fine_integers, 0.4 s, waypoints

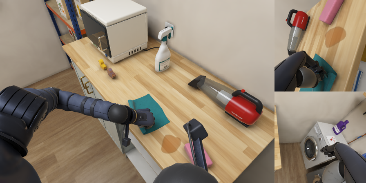R 546 74 1253, 0 0 -100, 100 0 0, 96, tips 15 -12 123, 21 106 124, 4 106 125, -13 107 122, -28 104 102. L 341 463 936, -9 34 -94, -97 -25 0, 0, tips 14 -48 123, 22 -53 126, 4 -53 126, -12 -47 122, -27 -49 110. Camera 410 14 1651, -14 67 -73, 99 15 -5
54563,7445,125280,-22206,-22216,12,9600,1492,-1202,12307,2112,10563,12425,394,10632,12533,-1256,10667,12163,-2816,10435,10224,34095,46335,93644,-22923,17684,4170,0,1401,-4803,12260,2219,-5292,12632,372,-5303,12621,-1247,-4730,12190,-2718,-4920,10956

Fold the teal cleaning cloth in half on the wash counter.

54596,7430,125265,-22211,-22218,3,9600,1492,-1200,12307,2112,10562,12425,393,10631,12533,-1256,10666,12164,-2816,10434,10224,31006,44172,93786,-22401,15805,656,0,1922,-7693,10596,1849,-3028,11583,505,-4089,12030,-1246,-4775,12186,-2710,-4918,10956
